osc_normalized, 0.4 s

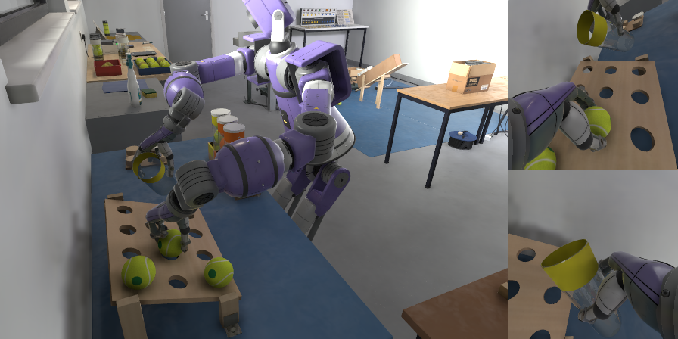R 539 148 189, 5 15 -99, 94 -35 0, 67, tips 16 6 125, 24 88 126, 6 88 125, -10 43 56. L 551 407 138, 0 0 -100, -58 81 0, 55, tips 15 -12 124, 24 -82 125, 7 -82 125, -10 -40 62. Base. Camera 634 1078 668, -35 -81 -46, -92 40 0

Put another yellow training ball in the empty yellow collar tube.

[0.000, 0.000, 0.000, 0.000, 0.000, 0.000, -0.09, 0.000, 0.000, 0.000, 0.000, 0.000, 0.000, 0.000, 0.000, 0.000, 0.000, 0.000, 0.000, 0.012, -0.068, 0.373, -0.041, 0.038, 0.063, 0.12, -0.005, 0.118, 0.033, 0.000, -0.061, 0.013, 0.000, -0.061, 0.023, 0.000, -0.007, -0.027, 0.000, 0.000, 0.000]
